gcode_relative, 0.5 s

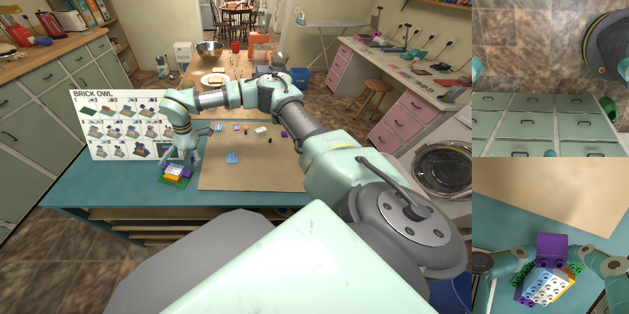R 521 -99 942, -3 4 -100, -74 67 5, 91, tips 0 -23 146, 18 15 149, -98 57 126. L 359 429 1095, 0 0 -100, 0 -100 0, 142, tips 0 82 147, 71 -41 147, -71 -41 147. Base. Head -32 50. Camera 91 -39 1434, 54 -34 -77, -53 -85 0

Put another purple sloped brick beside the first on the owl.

T1 G91 G1 X-1.6 Y23.1 Z-0.8 A0.1 B0.8 C-17.4 S75.8
